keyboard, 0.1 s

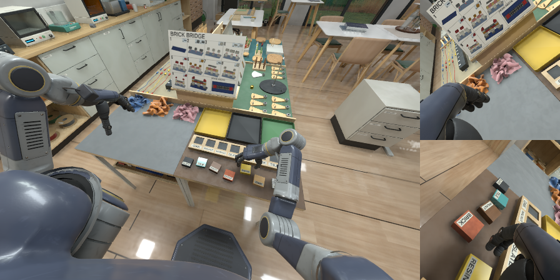R 180 599 324, 0 100 0, -97 0 23, 66, tips 15 7 125, 24 87 126, 6 88 125, -10 40 66, -22 39 59. L -306 330 354, 0 100 0, -26 0 -97, 96, tips 15 12 123, 21 -106 124, 4 -106 125, -13 -107 122, -28 -104 102. Base. Head 15 51. Camera 649, 0 78 62, 100 0 0

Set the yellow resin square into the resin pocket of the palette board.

R> f2
